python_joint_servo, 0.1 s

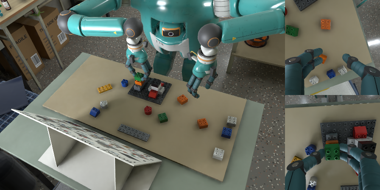R joints 108 49 -66 120 93 -95 9, 399 -48 81, 1 0 -100, 8 100 0, 27, tips 0 -23 145, 12 21 146, -12 22 146. L joints 126 84 -89 120 107 -83 27, 441 229 127, 0 0 -100, -82 57 0, 44, tips 0 31 146, 12 -30 147, -12 -30 147. Torso joints 383. Base. Camera 1056 305 784, -59 -31 -75, -38 92 -8
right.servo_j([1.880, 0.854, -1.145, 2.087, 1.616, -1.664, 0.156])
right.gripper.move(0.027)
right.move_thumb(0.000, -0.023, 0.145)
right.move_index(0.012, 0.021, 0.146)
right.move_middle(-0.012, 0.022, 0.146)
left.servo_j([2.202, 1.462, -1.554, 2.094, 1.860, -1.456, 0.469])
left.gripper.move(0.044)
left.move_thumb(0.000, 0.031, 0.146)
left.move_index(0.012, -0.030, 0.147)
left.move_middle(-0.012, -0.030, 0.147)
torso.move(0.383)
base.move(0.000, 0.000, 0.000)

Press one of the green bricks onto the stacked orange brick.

right.servo_j([1.878, 0.854, -1.146, 2.089, 1.610, -1.662, 0.158])
right.gripper.move(0.012)
right.move_thumb(0.000, -0.013, 0.142)
right.move_index(0.012, 0.013, 0.144)
right.move_middle(-0.012, 0.014, 0.144)
